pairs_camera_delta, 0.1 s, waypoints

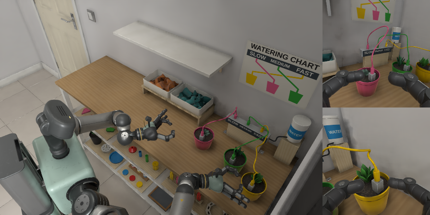R 340 310 1065, 100 0 7, 6 67 -74, 34, tips 0 -27 129, 23 103 129, 0 25 131, -23 102 129. L 58 96 1205, 97 -18 16, 24 65 -72, 35, tips 0 27 129, 23 -103 129, 0 -25 131, -23 -103 129. Base. Camera 1107, -3 -74 -68

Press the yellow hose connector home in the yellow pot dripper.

R: position x=-41 y=-32 z=-45 rotation rx=-0.8 ry=-10.0 rz=-2.4 thumb thumb_x=+0 thumb_y=+0 thumb_z=+1 index index_x=+0 index_y=+0 index_z=+1 middle middle_x=+0 middle_y=+0 middle_z=+0 ring ring_x=+0 ring_y=+0 ring_z=+0 | L: position x=+1 y=+1 z=+0 rotation rx=+0.2 ry=+0.4 rz=-0.5 grip=+1 thumb thumb_x=+0 thumb_y=+0 thumb_z=+1 index index_x=+0 index_y=+0 index_z=+0 middle middle_x=+0 middle_y=+0 middle_z=+0 ring ring_x=+0 ring_y=+0 ring_z=+0 | base forward=+0 left=+0 turn_left=+0.0
